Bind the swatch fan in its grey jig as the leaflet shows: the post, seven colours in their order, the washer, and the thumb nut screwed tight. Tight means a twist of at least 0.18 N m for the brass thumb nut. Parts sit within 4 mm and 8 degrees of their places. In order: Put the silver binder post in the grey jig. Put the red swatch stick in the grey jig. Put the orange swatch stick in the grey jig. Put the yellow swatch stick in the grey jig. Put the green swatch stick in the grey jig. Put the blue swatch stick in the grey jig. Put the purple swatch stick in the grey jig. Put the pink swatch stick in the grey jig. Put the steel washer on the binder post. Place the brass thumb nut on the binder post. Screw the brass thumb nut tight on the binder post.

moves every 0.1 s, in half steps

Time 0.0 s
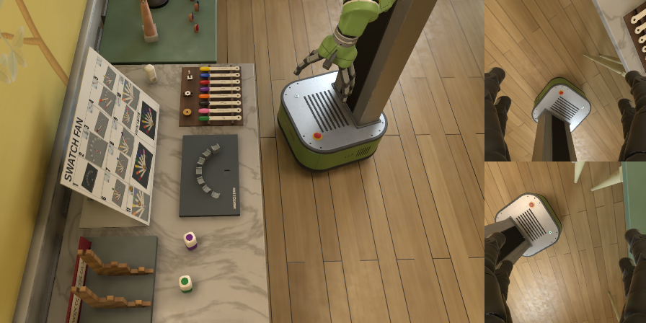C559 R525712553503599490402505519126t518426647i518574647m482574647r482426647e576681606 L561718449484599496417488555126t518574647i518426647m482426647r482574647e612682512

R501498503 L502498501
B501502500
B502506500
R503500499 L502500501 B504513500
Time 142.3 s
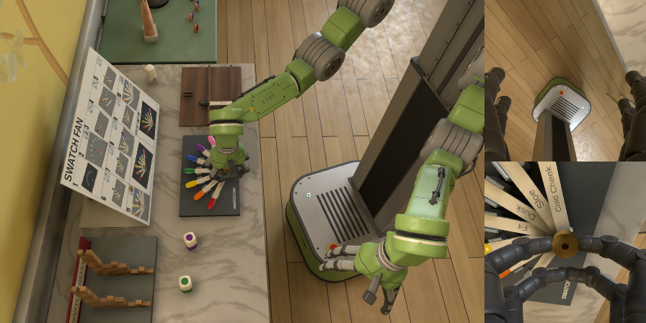C559 R496763400500600500597500525020t518483631i518518630m482506630r482495630e555694449 L566718312484599496417489555126t518574647i518426647m482426647r482574647e616683374

R484498501499610502500
R484498506499610502500
R487498509500610500500
R488500512500610500500
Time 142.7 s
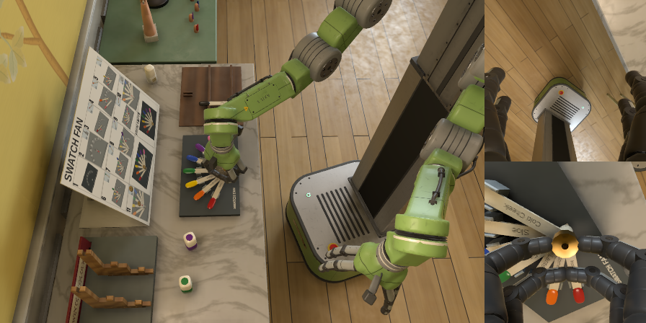C559 R492763401500600500579500439020t518483631i518518630m482506630r482495630e553694449 L566718312484599496417489555126t518574647i518426647m482426647r482574647e616683374

R491500514500610500500
R494498517500610500500
R496498518499610502500
R499500517499610502500
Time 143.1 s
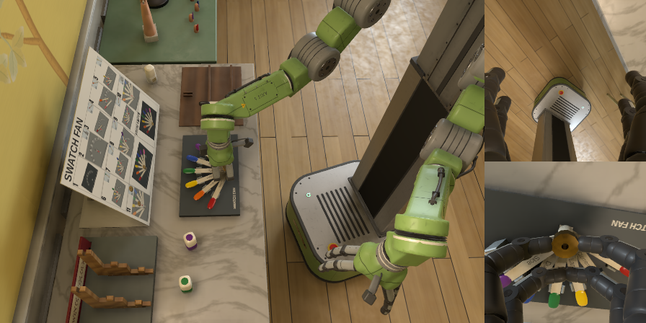C559 R490763404500600500511500401020t518483631i518518630m482506630r482495630e552695450 L565718312484599496417489555126t518574647i518426647m482426647r482574647e616683374

R502498519500610500500
R507500519500610500500
R509500518500610500500
R513500515500610500500
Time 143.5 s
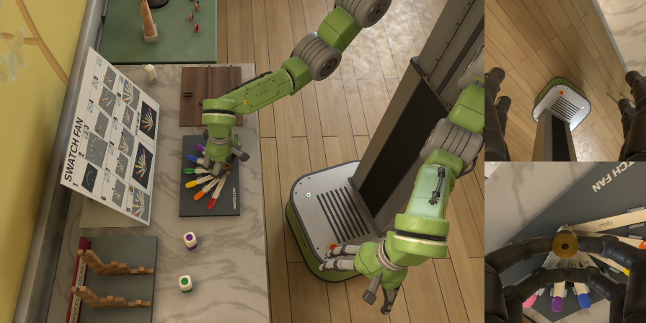C559 R491763408500600500436500423020t518483630i518518630m482506630r482495630e554697452 L566718312484599496417489555126t518574647i518426647m482426647r482574647e616683374

R514500513500602500500
R510498507500564500500
R505500504500524500500
hold
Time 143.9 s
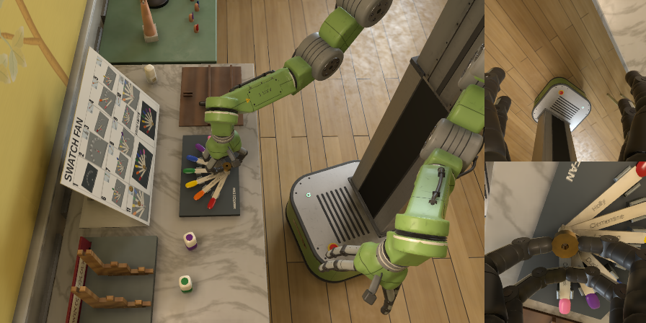C559 R493763409500600500411500454020t518483631i518518630m482506630r482495630e556698453 L566718312484599496417489555126t518574647i518426647m482426647r482574647e616683374

hold
R500498500500492500500t500506497i500491496m500493496r500507496
R498498499500478500500t500502499i500497499m500497499r500503499
R494498495499444502500t500499500i500501500m500501500r500499500
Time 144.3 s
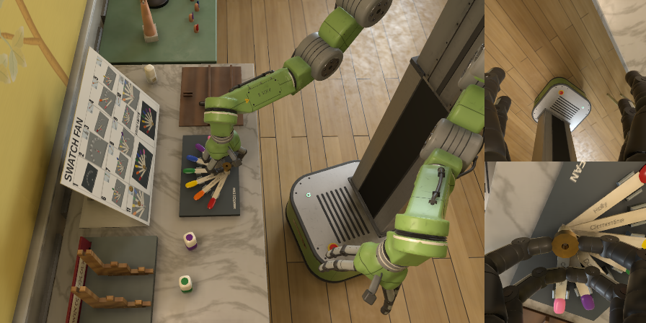C559 R492763408500600500418500443021t518482631i518519631m482506630r482494630e555698453 L566718312484599496417489555126t518574647i518426647m482426647r482574647e616683374

R491498491499408502500i500501500
R491498487500390500500t500498500i500501500m500502500r500498500
R493498486500388500500t500498500i500502500m500502500r500498500
R496498485500388500500t500494501i500505500m500507500r500493500
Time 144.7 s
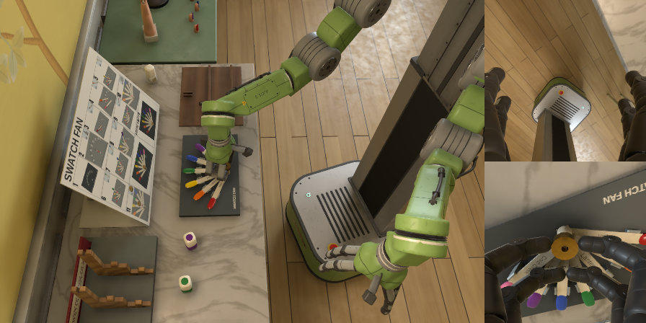C559 R490763405500600500482500402025t518479631i518521631m482509630r482492630e553696451 L566718312484599496417489555126t518574647i518426647m482426647r482574647e616683374

R500498485500386500500t500491501i500509500m500515500r500484500
R503498484500388500500t500494501i500506500
R507498485500388500500t500499499i500502499m500510500
R510498487500388500500t500503499i500498500
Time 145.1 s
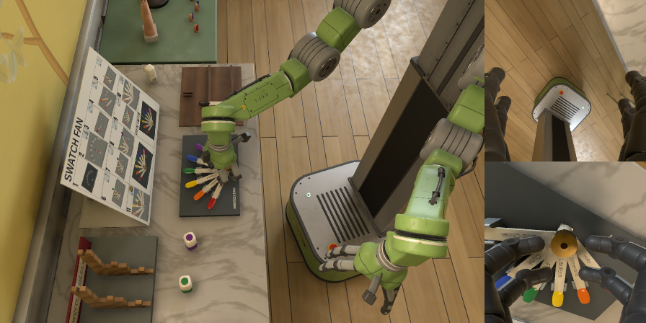C559 R491763402500600500552500414039t518473632i518527631m482522630r482478630e552694449 L566718312484599496417489555126t518574647i518426647m482426647r482574647e616683374

R516498490500388500500i500497500
R517498492500388500500
R520500496500386500500
R518498500498386499500
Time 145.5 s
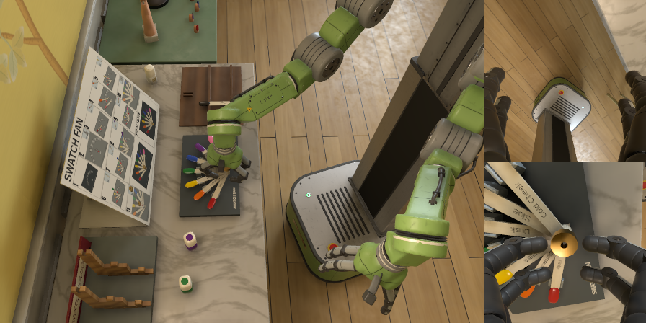C559 R495763400500600500600500491033t518476631i518525631m482524630r482476630e554694449 L566718312484599496417489555126t518574647i518426647m482426647r482574647e616683374

R518500504500388500500
R517498506500388500500
R517500510500388500500
R516498514500388500500
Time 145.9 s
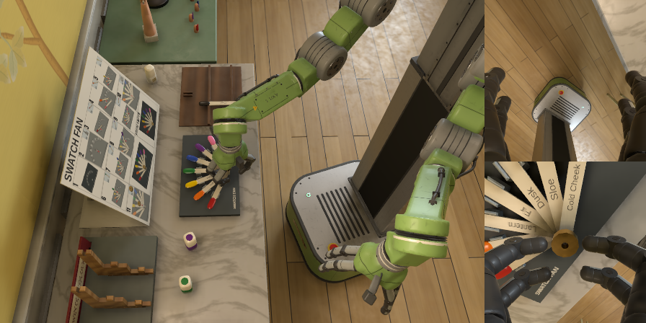C559 R498763401500600500574500567033t518476631i518525631m482524630r482476630e557695450 L566718312484599496417489555126t518574647i518426647m482426647r482574647e615683374

R512498517500388500500
R509498518500386500500
R507500519501386498500
R502500519500388500500
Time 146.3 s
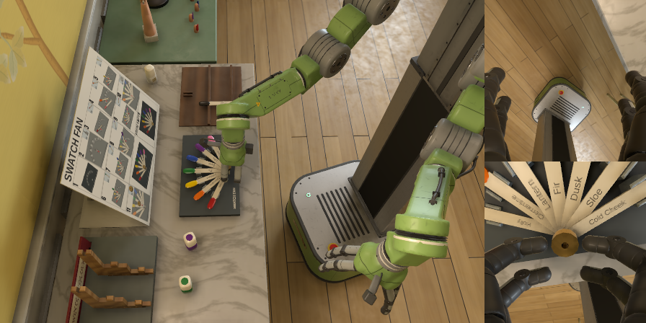C559 R499762404500600500501500600033t518476631i518525631m482524630r482476630e559695453 L566718312484599496417489555126t518574647i518426647m482426647r482574647e615683374

R498498519500388500500
R495500520500388500500
R492500518500388500500
R489500515500386500500
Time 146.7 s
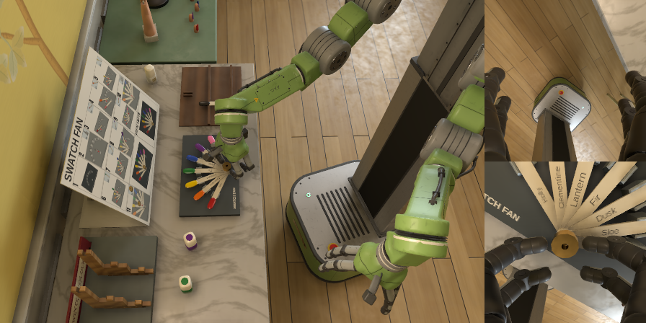C559 R498763408500600500427500568033t518476631i518525631m482524630r482476630e560694455 L566718312484599496417489555126t518574647i518426647m482426647r482574647e615683374

R488498512500394500500
R492498507500434500500
R498498504500474500500
hold
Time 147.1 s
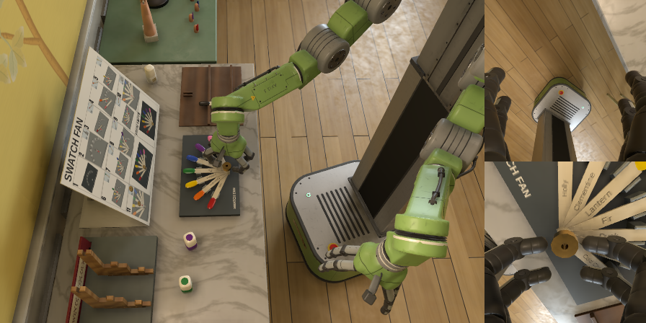C559 R496763409500600500406500534033t518476631i518525631m482524630r482476630e559693455 L566718312484599496417489555126t518574647i518426647m482426647r482574647e615683374

hold
Rt500503500i500497500m500498500r500502500
Rt500505500i500495500m500495500r500504500
Ri500495500
Rt500504500i500495500m500495501r500504501
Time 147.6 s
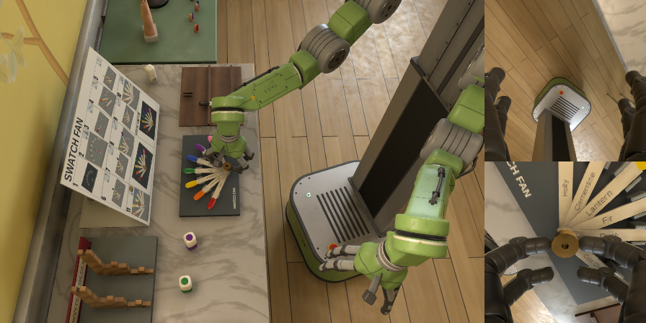C559 R496763409500600500406500534024t518480631i518520631m482520630r482480630e559693455 L566718312484599496417489555126t518574647i518426647m482426647r482574647e615683374

Ri500495500m500495501r500504501
Rt500498500i500500499m500495500r500505500
Ri500501500m500494500r500505500
Rm500494500r500505500
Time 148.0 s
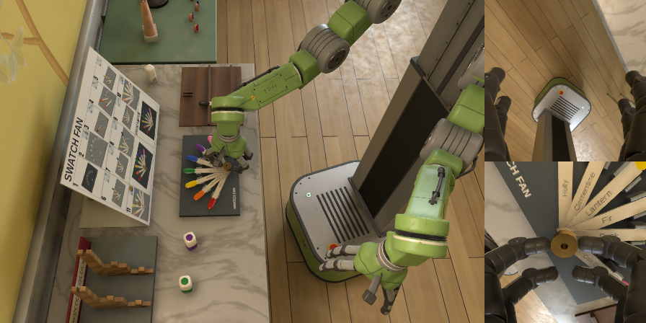C559 R496763409500600500406500534025t518479631i518520631m482514631r482485631e559693455 L566718312484599496417489555126t518574647i518426647m482426647r482574647e615683374

Rm500495500r500505500
Rm500494500r500505500
Rm500494500r500505500
Rm500495500r500505500
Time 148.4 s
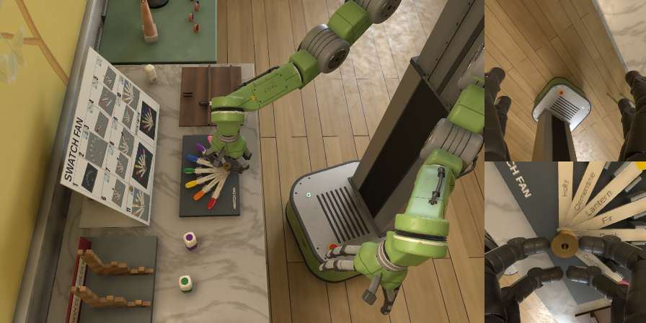C559 R496763409500600500406500534026t518478631i518520631m482507631r482490631e559693455 L566718312484599496417489555126t518574647i518426647m482426647r482574647e615683374

Rm500496500r500505500
Rt500504499i500498499m500498499r500502499
Rt500507498i500493497m500494496r500505496
Rt500510497i500489495m500490493r500509494
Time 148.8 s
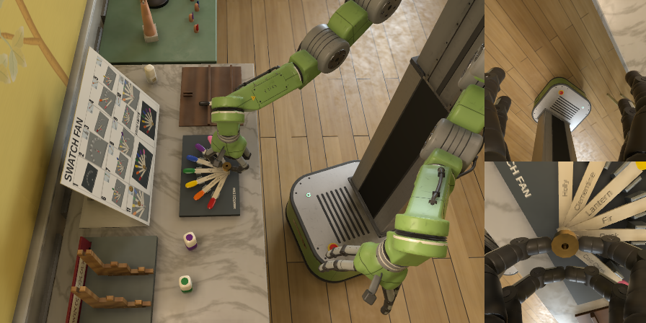C559 R496763409500600500406500534021t518482630i518519630m482505630r482493630e559693455 L566718312484599496417489555126t518574647i518426647m482426647r482574647e615683374

Rt500508497i500488495m500489493r500510494
Rt500508497i500488495m500489494
Rr500510495
Rt500508496
Rr500511494
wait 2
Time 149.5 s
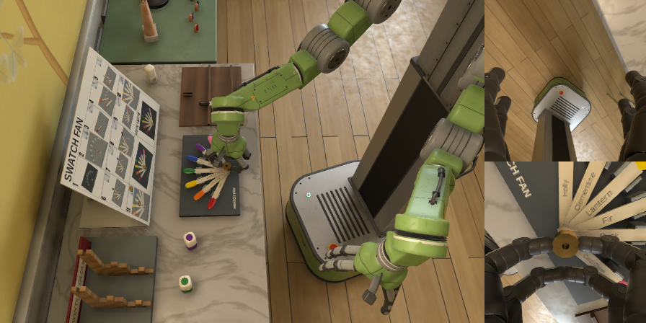C559 R496763409500600500406500534020t518483631i518519630m482504631r482493630e559693455 L566718312484599496417489555126t518574647i518426647m482426647r482574647e615683374

R502498501500508500500
R504498500500520500500
R508498497500540500500
R511498496500562500500
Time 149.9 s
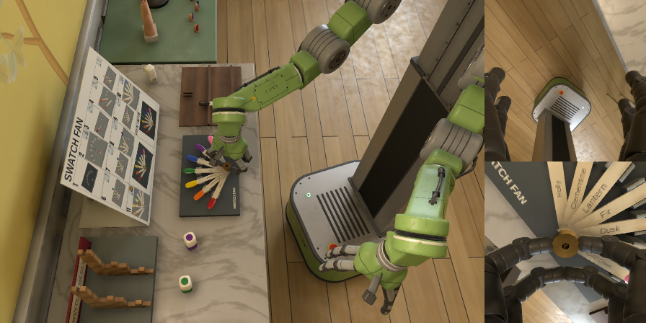C559 R497763409500600500412500548020t518483631i518519631m482504631r482493630e559693455 L566718312484599496417489555126t518574647i518426647m482426647r482574647e615683374

R512498492499586502500
R512500488499602502500
R510500487500610500500
R507498485500612500500
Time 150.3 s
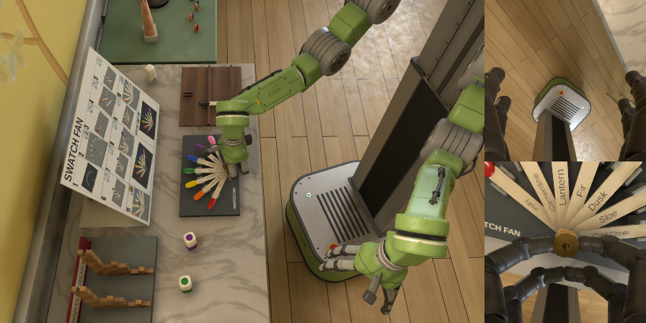C559 R499763406500600500464500593020t518483631i518519631m482504631r482493630e560695454 L566718312484599496417489555126t518574647i518426647m482426647r482574647e615683374

R503498484500612500500
R500500482500612500500
R496500485500612500500
R493498486499612502500
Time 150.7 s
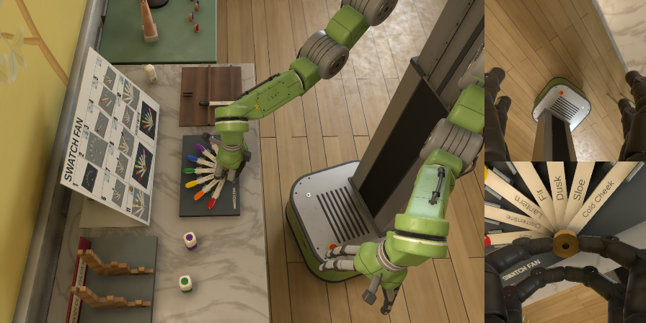C559 R499763402500600500553500585020t518483630i518519631m482504631r482493630e558695451 L566718312484599496417489555126t518574647i518426647m482426647r482574647e615683374

R490498489499612502500
R489498490500612500500
R485498493500612500500
R484500497499612502500
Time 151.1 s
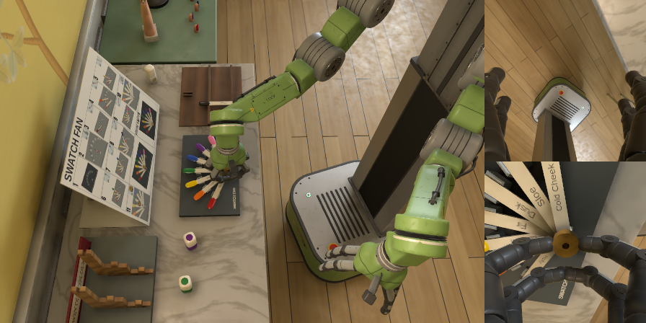C559 R496763400500600500598500519020t518483630i518519631m482504631r482493630e555694449 L565718312484599496417489555126t518574647i518426647m482426647r482574647e616683374

R484498501499612502500
R484498506500612500500
R485500508500612500500
R488498512500612500500
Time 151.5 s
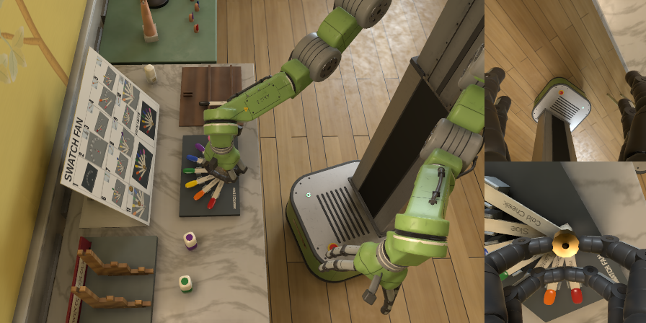C559 R492763401500600500581500441020t518483630i518519631m482504631r482493630e553694448 L566718312484599496417489555126t518574647i518426647m482426647r482574647e616683375

R491498515499612502500
R492500516499612502500
R496500518500612500500
R498498519500612500500
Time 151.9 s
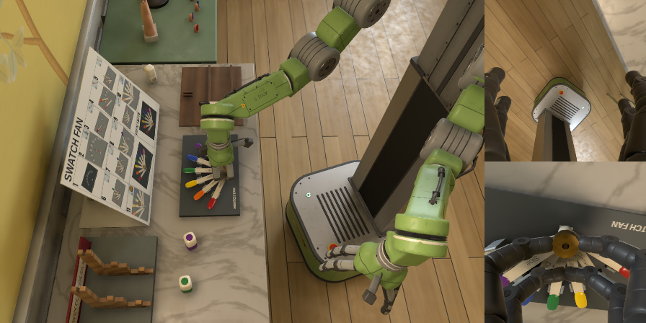C559 R490763404500600500512500401020t518483630i518519631m482504631r482493630e552695450 L566718312484599496417489555126t518574647i518426647m482426647r482574647e616683375

R502498519500612500500
R507500519499612502500
R509500518499612502500
R511500514500604500500
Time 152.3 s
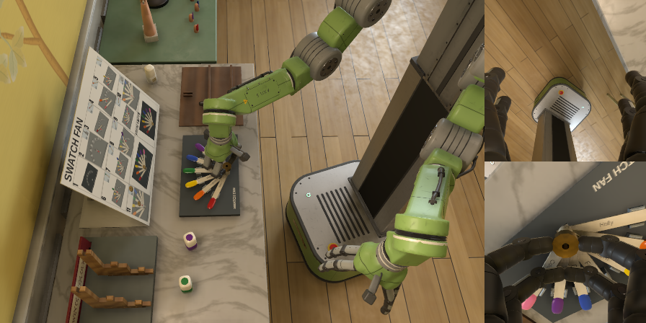C559 R491763408500600500436500423020t518483630i518519631m482504631r482493630e554697452 L566718312484599496417489555126t518574647i518426647m482426647r482574647e616683374

R507500508500566500500
R505498504500526500500
R502498501
hold
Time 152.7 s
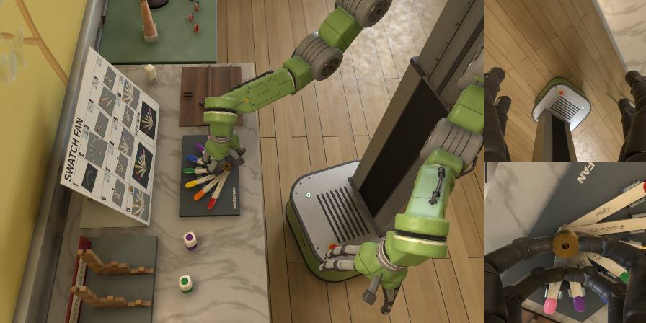C559 R492763408500600500422500438020t518483631i518519631m482504631r482493630e555698453 L566718312484599496417489555126t518574647i518426647m482426647r482574647e615683374

hold
hold
R500500500500492500500t500504498i500494498m500494497r500506497
R499498497500478500500t500499500i500499500m500499500r500501500
R496498494500444500500i500501500m500501500r500499500
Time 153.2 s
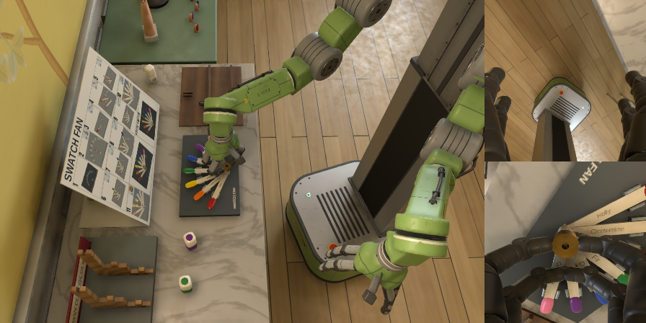C559 R492763408500600500425500434020t518483631i518519631m482504631r482493630e555698453 L566718312484599496417489555126t518574647i518426647m482426647r482574647e616683374

R494500489500410500500t500499500i500502500m500502500r500498500
R493500486500394500500t500498499i500502499m500502499r500498499
R493498486500390500500t500497499i500503499m500503499r500497499
R499496484500390500500t500492501i500508500m500512500r500488500
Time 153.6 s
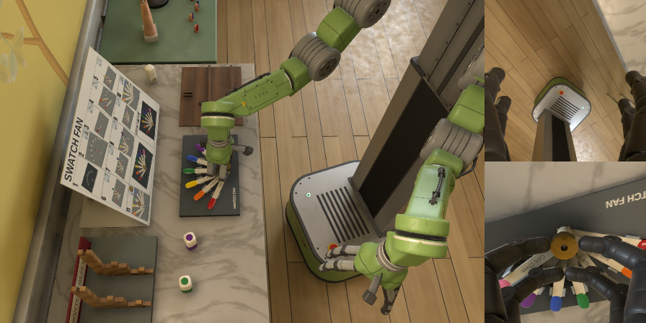C559 R490763405500600500490500401026t518479630i518521630m482507631r482490630e553696450 L566718312484599496417489555126t518574647i518426647m482426647r482574647e616683374

R503498484500392500500t500492500i500508500m500517500r500486500
R507498485500390500500t500496500i500505500
R510498487500390500500t500501499i500499500
R514498489500390500500t500503500i500497500
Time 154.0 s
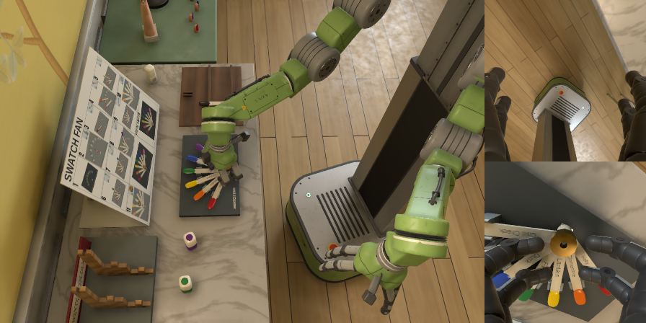C559 R491763401500600501565500424039t518473630i518528631m482523631r482477630e552694449 L566718312484599496417489555126t518574647i518426647m482426647r482574647e616683374

R517500492500392500500i500496500
R518498495498392499500
R519500498498390499500t500501500
R517498501500390500500
